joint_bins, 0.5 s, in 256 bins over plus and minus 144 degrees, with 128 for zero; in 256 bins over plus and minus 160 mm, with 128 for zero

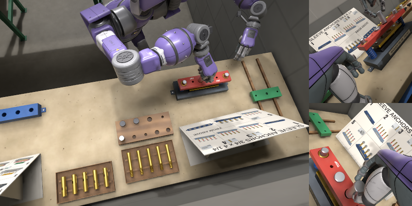R joints 148 10 -92 104 -102 86 -90, 484 93 158, 0 0 -100, 100 8 0, 22, tips 14 29 124, 24 65 125, 6 66 125, -10 43 56. L joints 114 95 -82 101 138 -52 -61, 471 366 79, 22 -26 -94, -60 72 -34, 50, tips 15 -14 124, 24 -79 125, 6 -79 125, -10 -40 66. Torso joints 324. Base. Camera 657 -340 920, -23 21 -95, 56 82 4

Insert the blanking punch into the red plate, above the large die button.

127 128 127 128 127 128 129 19 128 128 128 128 128 128 128 128 128 128 128 128 128 128 128 128 128 128 128 133 128 128 128 128 128 128 128 128 128 128 128 128 128 128 128 128
